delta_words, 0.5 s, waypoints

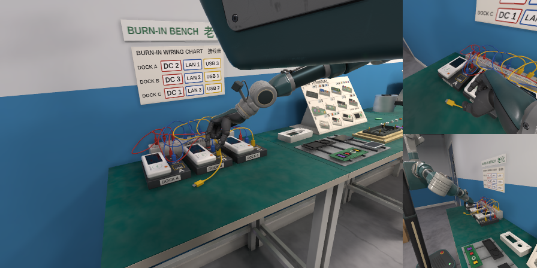R 23 226 577, -41 84 -36, -67 -1 74, 15, tips 15 26 124, 15 67 125, 6 44 74, -10 40 66, -22 40 59. Base. Camera 345, -2 31 95, 100 7 0

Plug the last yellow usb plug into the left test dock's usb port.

R left 38 down 86 near 37 tipnear 2 cw 8 tipleft 2 close 1t499501500i499501500m500500500r500500499l500500500 B500500500
